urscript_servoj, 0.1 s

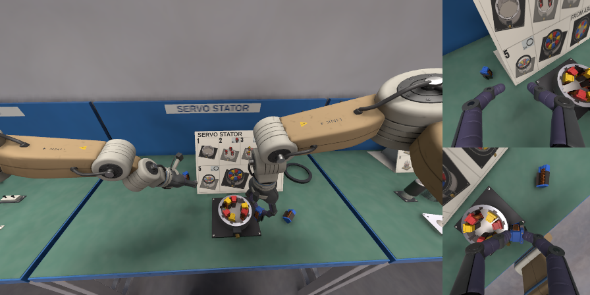R joints 109 7 -115 101 -70 10 -42, 382 -139 145, 7 -9 -99, -73 -69 2, 17, tips 0 -16 145, 0 17 146. L joints 98 30 -114 107 -37 -28 -142, 507 119 152, 57 -33 -75, -50 -87 0, 38, tips 0 27 146, 0 -27 147. Torso joints 549. Base. Head -1 37. Camera 107 -1 613, 80 -2 -60, -2 -100 0
servoj([1.9086, 0.1283, -2.0125, 1.7597, -1.2193, 0.1775, -0.7348]) # right
rq_move(221) # right
set_thumb([0.000, -0.016, 0.145]) # right
set_index([0.000, 0.017, 0.146]) # right
servoj([1.7100, 0.5207, -1.9975, 1.8722, -0.6491, -0.4963, -2.4809]) # left
rq_move(178) # left
set_thumb([0.000, 0.027, 0.146]) # left
set_index([0.000, -0.027, 0.147]) # left
set_torso([0.549])
set_base([0.000, 0.000, 0.0000])
set_head([-0.0226, 0.6402])

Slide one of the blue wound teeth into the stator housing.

servoj([1.8854, -0.0042, -2.0055, 1.5615, -1.2396, 0.2601, -0.5295]) # right
rq_move(251) # right
set_thumb([0.000, 0.014, 0.128]) # right
set_index([0.000, -0.026, 0.118]) # right
servoj([1.7106, 0.5216, -1.9971, 1.8732, -0.6492, -0.4962, -2.4809]) # left
